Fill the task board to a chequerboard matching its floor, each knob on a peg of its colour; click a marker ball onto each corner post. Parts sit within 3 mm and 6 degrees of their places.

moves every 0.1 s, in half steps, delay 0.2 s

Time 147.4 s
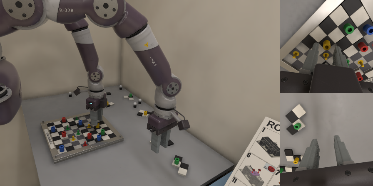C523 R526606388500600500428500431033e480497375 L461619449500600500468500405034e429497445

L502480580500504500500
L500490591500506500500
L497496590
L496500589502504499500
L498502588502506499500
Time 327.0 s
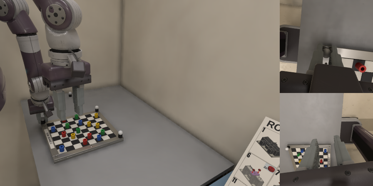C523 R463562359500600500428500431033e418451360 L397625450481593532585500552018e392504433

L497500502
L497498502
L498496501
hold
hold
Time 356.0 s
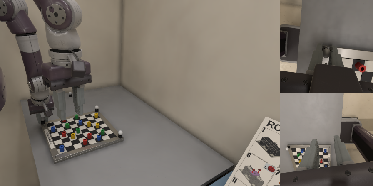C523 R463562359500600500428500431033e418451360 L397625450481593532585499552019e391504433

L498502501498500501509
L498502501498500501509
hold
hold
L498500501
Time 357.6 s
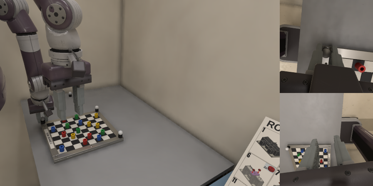C523 R463562359500600500428500431033e419451360 L397624450481593532585499552020e392503433

hold
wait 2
L498500501500500500490
hold
L498498501500500500491
L498496501500500500491
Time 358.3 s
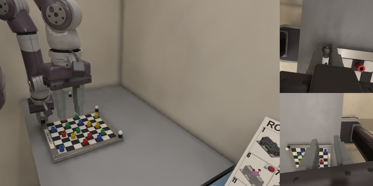C523 R463562359500600500428500431033e419451360 L397624450481593532585500552018e392503433

L498492501500500500491
L498490501
L498490501
L498490501
L498490501
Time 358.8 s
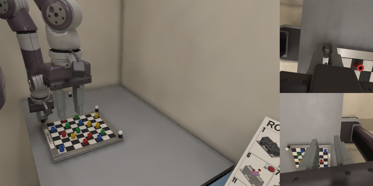C523 R463562359500600500428500431033e419451360 L397623450481593532585500552018e392502433

L498492501
L498494501
hold
hold
L499500498
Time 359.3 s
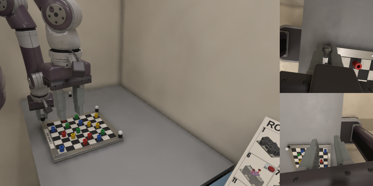C523 R463562359500600500428500431033e419451360 L397620450481593532585500552018e391500434

L499502498
L498504501
hold
hold
hold
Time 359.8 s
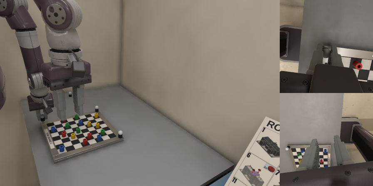C523 R463562359500600500428500431033e419451360 L397621450481593532585500552018e391501433

hold
L497500499
L497504499
L498506501
L498506501
L497506502
L497506502
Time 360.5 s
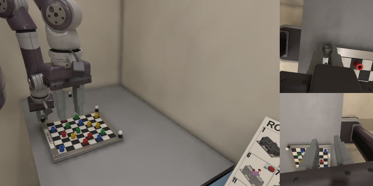C523 R463562359500600500428500431033e419451360 L397622450481593532585500552018e392502433

L497506499
L497506499
L498506501
L498504501
L497504502
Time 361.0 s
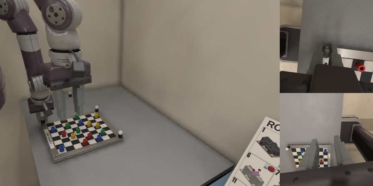C523 R463562359500600500428500431033e419451360 L397624450481593532585500552018e392503433

L498506504
L498508504
hold
L499510506
hold
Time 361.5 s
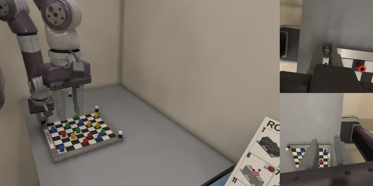C523 R463562359500600500428500431033e419451360 L397624450480593532585500552018e392504433

hold
hold
L498508504
L498506504
L499504503
hold
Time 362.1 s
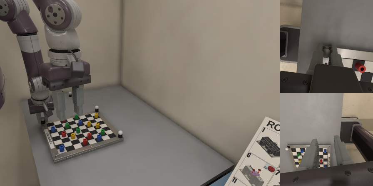C523 R463562359500600500428500431033e419451360 L397624450480593532585500552018e392504433

L498502501
hold
hold
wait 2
L499500503
hold
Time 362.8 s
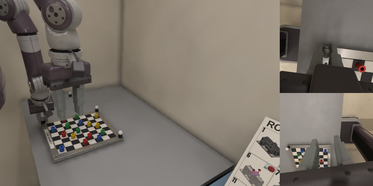C523 R463562359500600500428500431033e419451360 L397624450481593532585500552018e392504433

hold
L499500503500500500522
hold
hold
L498500501
hold
